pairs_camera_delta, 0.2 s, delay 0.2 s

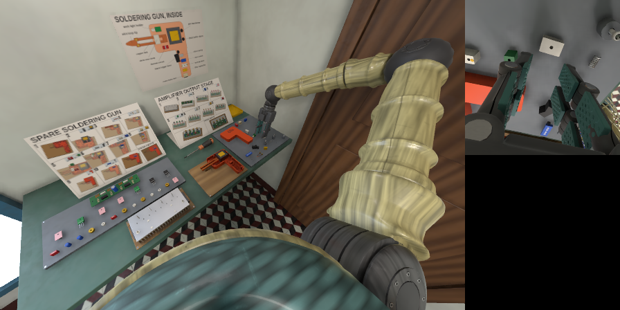R 175 -135 938, -16 77 61, 66 55 -52, 36. Base. Head -27 47. Camera 1454, 0 -68 -73

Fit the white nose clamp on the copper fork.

position x=+2 y=+1 z=+3 rotation rx=+0.2 ry=+0.1 rz=-0.1 | base forward=+0 left=+0 turn_left=+0.0 | head pan=+0.1 tilt=+0.0
